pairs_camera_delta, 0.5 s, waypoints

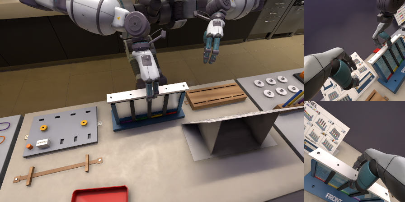R -9 -43 651, -3 65 76, 24 74 -63, 38, tips 21 29 153, 29 87 155, 6 87 155. L 251 -195 700, -9 91 41, 14 -39 91, 31, tips 21 -32 153, 30 -83 155, 6 -84 155. Camera 669, 2 -63 -78

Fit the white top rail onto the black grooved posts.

R: position x=-1 y=+7 z=+9 rotation rx=-0.1 ry=+0.0 rz=+0.0 grip=-15 thumb thumb_x=+2 thumb_y=+27 thumb_z=-8 index index_x=+0 index_y=-18 index_z=-5 middle middle_x=+0 middle_y=-10 middle_z=-4 | L: position x=+0 y=+0 z=+0 thumb thumb_x=+0 thumb_y=+0 thumb_z=+0 index index_x=+0 index_y=+0 index_z=+0 middle middle_x=+0 middle_y=+0 middle_z=+0
